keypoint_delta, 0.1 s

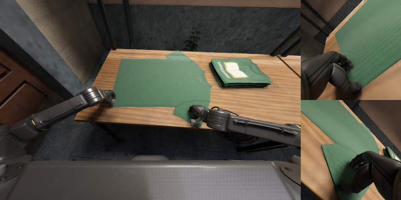R 240 529 245, 0 100 0, 0 0 100, 53, tips 12 7 104, 18 72 105, 4 72 105, -10 73 102, -23 74 92. L -237 529 349, 0 100 0, 0 0 -100, 44, tips 13 -11 105, 18 -68 105, 3 -68 105, -10 -68 102, -23 -70 92. Base. Head 0 56. Camera 1363, 0 83 56, 100 0 0

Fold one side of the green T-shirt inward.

R500504500500501504500501495t500500500i500500500m500500500r500500500 L500504500500501504500501495t500500500i500500500m500500500r500500500l500500500 B500500500
